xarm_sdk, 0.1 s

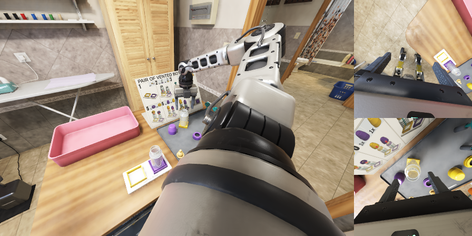R 293 -590 144, 0 1 -100, -81 -58 0, 76. L 401 43 304, 0 0 -100, 0 -100 0, 110. Base. Head -63 39. Camera 79 -77 507, 36 -70 -62, -89 -45 0
right.set_servo_cartesian([293.1, -589.5, 144.2, -179.8, 0.4, -54.2])
right.set_gripper_position(589)
left.set_servo_cartesian([401.1, 43.0, 304.4, 179.9, -0.1, 0.1])
left.set_gripper_position(850)
base.move(0.0, 0.0, 0.0)
head.move(-63.0, 38.6)

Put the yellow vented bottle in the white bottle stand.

right.set_servo_cartesian([293.6, -589.4, 143.3, -180.0, -0.1, -54.2])
right.set_gripper_position(582)
left.set_servo_cartesian([401.1, 43.1, 304.4, 180.0, -0.1, 0.1])
